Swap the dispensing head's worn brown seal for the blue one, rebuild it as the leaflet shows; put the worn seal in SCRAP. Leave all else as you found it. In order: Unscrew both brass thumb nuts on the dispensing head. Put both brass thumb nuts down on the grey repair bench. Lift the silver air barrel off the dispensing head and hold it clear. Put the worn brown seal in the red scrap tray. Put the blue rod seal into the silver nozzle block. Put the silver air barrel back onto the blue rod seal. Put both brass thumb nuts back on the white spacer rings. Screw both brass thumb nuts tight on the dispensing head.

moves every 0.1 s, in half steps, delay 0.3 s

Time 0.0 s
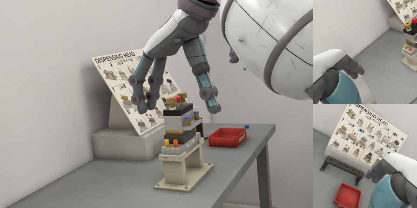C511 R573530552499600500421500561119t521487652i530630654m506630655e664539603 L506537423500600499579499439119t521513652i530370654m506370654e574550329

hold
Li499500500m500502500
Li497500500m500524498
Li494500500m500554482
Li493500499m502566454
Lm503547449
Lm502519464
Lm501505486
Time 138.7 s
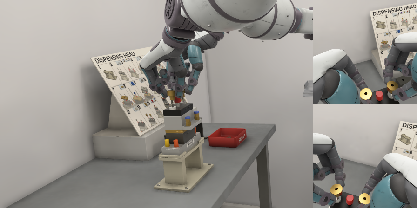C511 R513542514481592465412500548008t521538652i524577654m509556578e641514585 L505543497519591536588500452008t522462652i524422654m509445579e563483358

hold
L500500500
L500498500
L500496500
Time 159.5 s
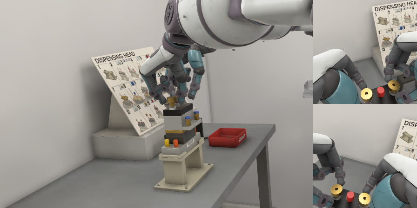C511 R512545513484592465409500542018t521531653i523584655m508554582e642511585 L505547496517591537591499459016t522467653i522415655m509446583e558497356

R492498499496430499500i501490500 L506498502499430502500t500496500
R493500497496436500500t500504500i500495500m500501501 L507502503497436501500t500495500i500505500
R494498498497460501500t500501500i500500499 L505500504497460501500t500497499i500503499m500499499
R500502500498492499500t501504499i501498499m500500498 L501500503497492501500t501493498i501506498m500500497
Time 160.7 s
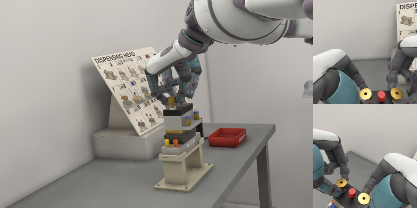C511 R512545514491591460403500523008t521537653i524577654m509554587e641518586 L505547496509592538597499477007t522461653i523421654m508446586e558495359

R504498495502564501500m500500496e471460463 L494498504503564499500
R504498495503566499500 L494498504503566499500e477528528
R503498493503568499500e456458441 L496500505503568499500t500493498m500499498
R503498493503572499500m500502499e448464429 L496500505503570499500
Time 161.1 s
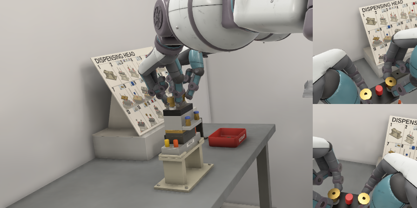C511 R513546514473591468423500564008t521537653i524577654m509554582e641512584 L505547497526592530577499436007t522461653i523421654m508446581e557500357

R503498493503564499500e451458426 L497498507501564498500
R501498496504538500500e473464451 L500500504501538498500
R501498498503514499500 L501498503501514498500
R500496500 L502498501
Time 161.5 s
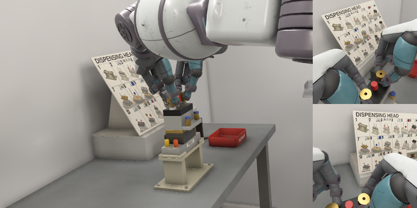C511 R513546513461591484463501593009t520537653i524577654m509555579e632505573 L504547497537592515537500407008t522461652i523421654m508445579e551505366

Rt503507499m500500499
Rt503505499i500496499
Rt503506499i500495499
Rt503508499i500494499
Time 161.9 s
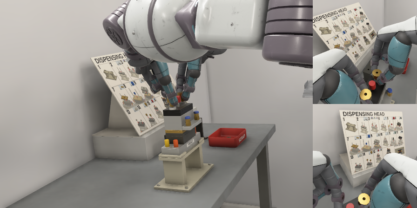C511 R513546513460591489473500596010t520537653i524577654m509556579e629501567 L504547497539591511527500404008t521462652i523422654m509445579e548506371

Rt503508498i501493498 L503498499
hold
Rt503509498i501492498
hold
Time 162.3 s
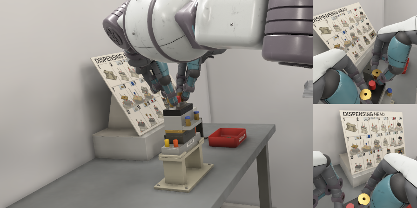C511 R513545513460591489473500596010t521537653i524577654m509556578e629500567 L504547497540591511527500404008t521462652i523422654m509445579e548506371

Rt503508499i501494499 Lt501494499i501508498m500499500
Rt501504499i500497499 Lt500497499i500504499
R500498500500498500500t500500499i500500499 L500498500500498500500t500501500i500499500m500501500
R499500502500478500500t500499500 L501500498500478500500m500501500
R499500504500450500500i500501500 L502500494500450500500t500501500
R499500508500434500500t500499500i500501500e549526568 L505496491499434502500i500499500
R500498506500430500500t500498500i499502500e549528563 L507496494499432502500t500502500i499498500e532484444
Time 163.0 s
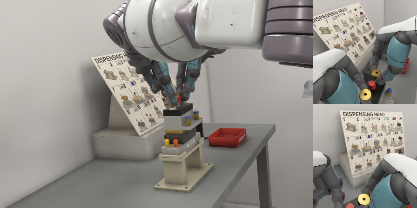C511 R513545513461591489473500596011t520536653i524577654m509556578e629500567 L504547497540591511528500404009t520462652i523421655m509444579e548506371

R498500506498432499500t500496500i499503500e545528556 L506498496501434503500t500504500i499497500
R494502504498436499500e539524545 L504502495502436501500t500503500
R492500503497436501500i500502500e529526537 L506500496500436500500
R494500504496436500500i500502500m500499504 L506500496499436502500t501502501i500499500m500501506
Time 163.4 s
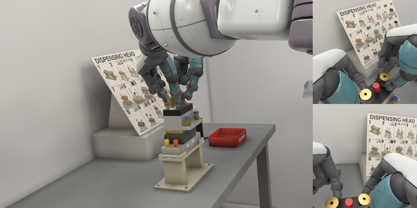C511 R513545513469592476436499577013t520534653i523579654m509556578e637505578 L505547497532591525564499423011t520463652i523418655m509445579e554503360

R495498507496434500500t501500500i500502500m500498508 L506498500499436502500m500500507
R494500504497434501500t501502500i499502501m500499514 L508502501497436501500t501500501i500501500m500500513e497470525
R491502501498434499500t501505500i500498501 L506502500497434501500t501496500i501505500e488478538
R492502499498432499500i501493500 L504502500499432502500t500494500
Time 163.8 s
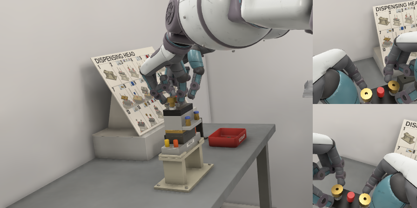C511 R512545513484592464409500540017t520531653i523582654m509555579e642510585 L505547496517591538592499460016t520467653i523416655m509446580e558498355

R493502497498430499500t501504500i501494500 L506500502499430502500t500495500i500505500
R494500500497448501500t500499500i500498500 L506500502497448501500t500497499i500503499m500500499e488460560
Rt500503499i500498499m500500499e479524481 Lt501494498i501506498m500500497
R502500501498514499500t500506498i500495498m500500496 L498500499498512499500t501492498i501509498m500501496
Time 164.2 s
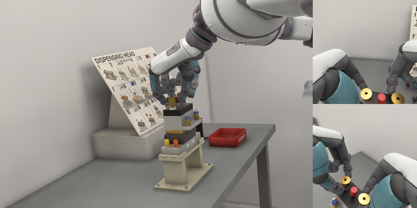C511 R512545514503592461400500493013t521535653i523581655m509554593e638521584 L505547496498591541600499507012t521464653i523419655m509446593e557492362

R504500500501546498500t500508498i501493498 L494498498498546499500i501508498m500500496
R509496499500566500500m500500496 L494498498500564500500m500500496
R509498499499570502500t501507499m500500496 L494500500500570500500t501492498i501508498m500500496
R509500499501570503500t502507499i501493498m500500496e526456516 L493500502500570500500m500500496
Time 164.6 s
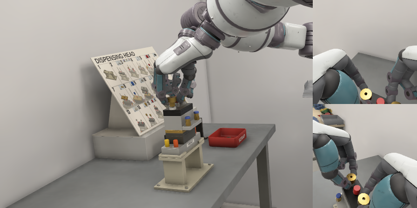C511 R512546514510592461403500475010t521536653i524578654m509555591e634527581 L506547496490591540597500525008t521461653i523421654m509446590e556489367

R507500498502568501500i501492498m500500496e507456498 L493500502502570501500m500500496
R505498498502566501500t502507499m500500496 L493500502503568499500
R506498496502566501500m500500496 L495500502503566499500m500500496
R506500496502564501500e477456466 L494500504503564499500
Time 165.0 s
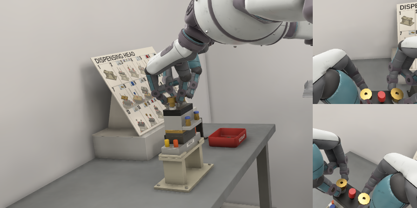C511 R512545514490591461403500523009t521537653i524578654m509555586e642518587 L505547496509592538597499478007t521461653i523421655m509446585e558497358

R504498495502564501500t501508498m500501497 L494500504503564499500
R504498495503566499500 L496500505503566499500m500498498
R503498493503570499500e453464433 L497500507502570501500e465528553
R503498493503572499500t502507498i501493498m500500499e447464424 L497500507500570500500t501494499i501508498m500499499
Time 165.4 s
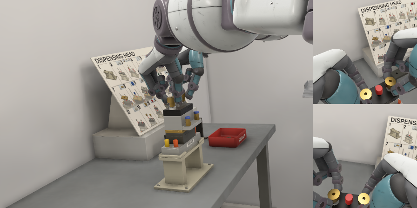C511 R513545514473591469424500565009t521537653i524577654m509555581e640510583 L505547497527592530576499435007t521461653i523421655m509446580e556502357

R502498494503550499500t501503499i500497499 L500500506501548498500t500498499i500503499m500501501
R501500498503518497500t501500500i500501500m500500501 L501500503501518498500t501500500i500499500
R499498502503480497500t501499500m500500501 L503500499500480500500t500500499m500501501
R499498504503450499500t501499500i500501500 L504500495500448500500t500500499i500499500
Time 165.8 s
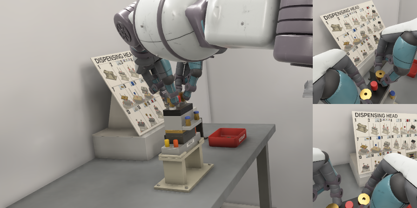C511 R513545513461591485464500593009t520537653i524577654m509556579e631503571 L504547497537592514536500407008t521461653i523421655m509444578e549507368

R499500508500432500500i500501500e546526565 L505498493500432500500t500501500i500499500
R497502507498430499500t500498500i499502500e549530563 L507498494500430500500t500502501i499497500
R495500507498432499500t500496500i499504500m500500502e544526553 L506498496501434503500t500504501i499495500
R496502505498436499500t500496500i499505500m500499506e538520542 L504502495501436503500e524476471
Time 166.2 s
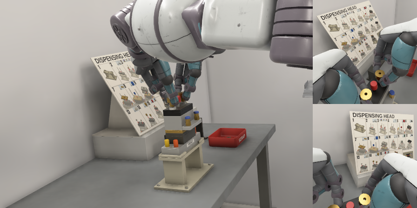C511 R513545513463591483457499590012t521535653i523579654m509556580e632504573 L504547497537591517544499410010t521462652i523419655m509445580e551506366

R494500504498436499500m500500506 L506500496500436500500t500503500i500498500m500501503
R495502502498434499500m500499508e516542525 L508502497500436500500t500503500m500500507
R494498504496434500500i500501500m500499506 L506498500499436502500i500501500m500501509e505470510
R494500504496434500500t501501500i500499500m499500506 L506500500497434501500t500499500m500500510e495476524
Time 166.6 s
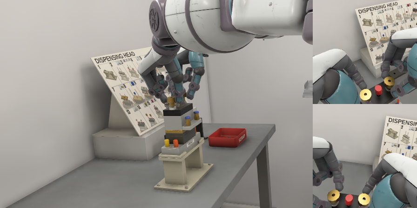C511 R513545513476592469420499560017t521532653i523583655m509555582e641508583 L505547497525591533581499441015t521466653i522414655m509445580e557501356

R491502501497432501500t501505500i501496500 L506500500497432501500t500495500i500505500e488476538
R490502498498430499500t501508500i501492500 L506500502499430502500i501508500
R493500497498430499500t500499500i500499500m500500501 L506500502499430504500i501505500e485454569
R496500499498452499500t500502499i500498499m500500499 L504500501497452503500t501500500
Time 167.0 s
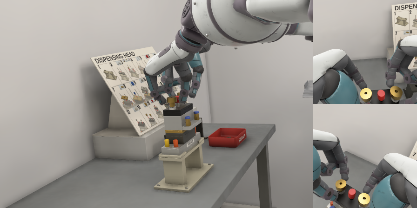C511 R513545514493592461401500517018t521531653i523585655m509554591e642517586 L505547496508591540599499484017t521468653i523414655m509447589e558496358

R497500501498482499500t500505499i500496499m500499496 L501500503497482501500t501498499i500502499m500500499
R502500501498520499500t500510498i501491498 L498498499498520499500t501495499i501506498m500500497
R506500500500552500500m500500496 L497498497500550500500t501492498i501508498m500501496
R509498499501568503500m500500496e547448539 L495498496500566500500m500500496
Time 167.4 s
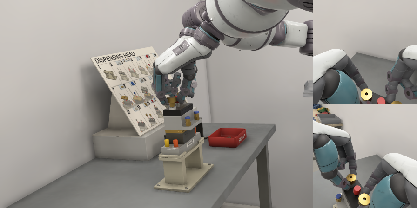C511 R512545514511592462404500472013t522534653i523580654m508555593e634526580 L506547496489591539596500528010t521464653i523420655m509446593e555489368

R509500499501570503500m501500496e539446528 L494498498502570501500i501508498m500500496
R507500498499568502500t502507499m500500496e517468511 L494498500502570501500m500500496
R505500498500568500500m500500496 L493498502502570501500i501509498m500500496
R505500498502568501500 L493498502503568499500t499494499m500500496
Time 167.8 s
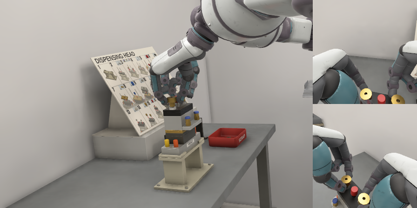C511 R512545514500592460400500501009t521537652i524578654m508554587e640520585 L505547496501592540600499500007t522461652i523421654m509446589e556494361

R506498496502566501500t501508498m500500496 L493498502503566499500m500500496
R504500495502564501500 L495498502504564500500
R504500495503566499500e464460454 L496498505504566500500m500499497e477528526
R505500493503568499500m500501499 L496500505503566499500
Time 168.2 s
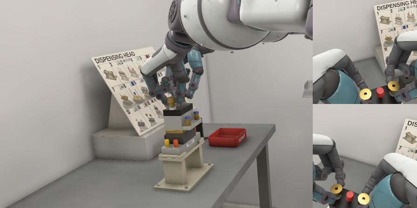C511 R513545514480591464412500548009t522537653i524578654m509554582e642513586 L505547497520592534588499452007t522461652i523421655m509446584e557501356

R503498493503570499500 L496500505501570498500
R502498494503568499500t502506499i501495499e450456423 L497500507500568500500t501496499i501507498m500499499
R501498496504544500500t501502500i500498500 L498500506500544500500t500499500i500502500m500500501
R501498498504512500500t501500500i500501500m500499501 L500498500501510498500t499500500i500499500
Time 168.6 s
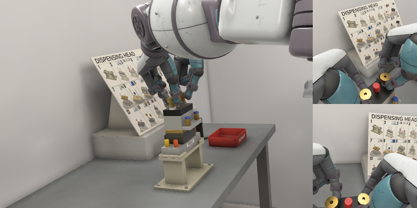C511 R513545513466591477444500583009t521537653i524578654m509555579e636506577 L504547497534592522556500417008t521461653i523421655m509445580e553505362

R499500504501474498500t501499500e519502524 L503498497501472498500t499500500m500501501
R498502506501444498500t501499500i500501500 L504500495500444500500t500501500i500499500
R497500507501430498500t500499500i500501500 L505500493500430500500i500499500
R497500507499430497500t500497500i500503500e546530560 L507498494502430501500t500503500i499497500e532486444
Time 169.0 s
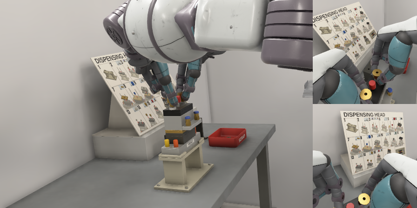C511 R513545513460591489472499596010t521536653i523579654m509555579e629501568 L504547497539591511528500404009t521462653i523420655m509445580e548507371

R495500507498434499500e543522550 L506498496501434503500t500505500i499495500m500500503
R494500504497436501500e536520541 L504502495499436502500t500505500i499495499m500500507
R495500502497436501500t500499500i499502500m500500503 L506500496499436502500t501504500i500498500m500500508
R494498504497434501500t500499500i499502500m500500507 L507498498499436502500m499500507e511468500
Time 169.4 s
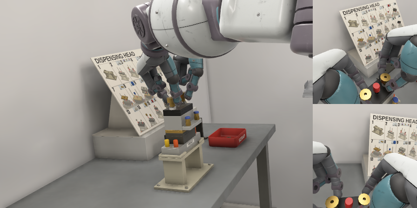C511 R513546513470592474434499575013t521534653i523580654m509554580e638505579 L505547497531591527567499426011t521464653i523418655m509446580e554504359

R496504505498434499500i499503500m500499509 L507502498499436502500i500501500m499500505e501478513
R493500502498434499500t500502500i500500501m500500510 L504502500499434502500t500498500i500502500m500500504e495476526
R492498499496432499500t500505500i500496500 L506498502499434502500t500494500i500505500e487476540
R493502497496430499500i501491500 L507500503499432502500t500491500i501508500
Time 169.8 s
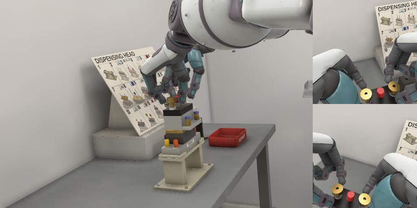C511 R513545513485592464407499537016t521532653i523583654m509554583e642511586 L505547496516591538593499463019t521469653i523414655m509446589e558499356

R492500499497434501500t500504500i501495500 L506500502497434501500t500496500i501506500
R494500498497456501500t500499500i500499500 L503498503497456501500t500497500i501504500e489466551
R498502499498486499500t500503499i500499499m500500499e484518485 L501498503497486501500t501499499i500503499
R503500499500524500500t501506498i501495498m500500496 L498500499498522499500t501495498i500506498m500500497
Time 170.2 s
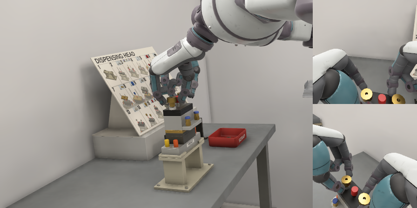C511 R512545514505592461401500489011t521535653i523580655m509554593e638522584 L505547496496591541599499511011t521464653i523418655m509446593e556494363

R506500500500554500500t501509498i501493498 L496500499500554500500t502494498i501507498m500501496
R508500501500568500500m500500496 L494500498500568500500t501493498i501507498
R507498498500570500500m500500496 L494500498500570500500i501507498m500500496e510552446
R507498498501570503500i501493499m500500496e521456512 L494500500502570501500t500494499i501508498m500500496
